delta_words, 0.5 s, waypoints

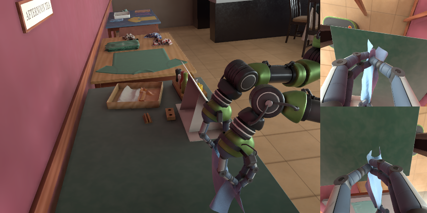R 144 529 820, 1 100 0, 100 -1 7, 0, tips 0 -14 144, 12 -2 144, -12 -3 145. L 160 528 633, 1 100 0, -99 1 -16, 0, tips 0 0 143, 12 -17 144, -12 -11 146. Base. Camera 743, -3 42 90, 100 7 0

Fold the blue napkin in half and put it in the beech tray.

R right 60 down 9 away 5 tipaway 0t500514494i500491495m500489494 L right 61 down 9 away 4 tipaway 0t500486492i500504499m500517493 B500500500
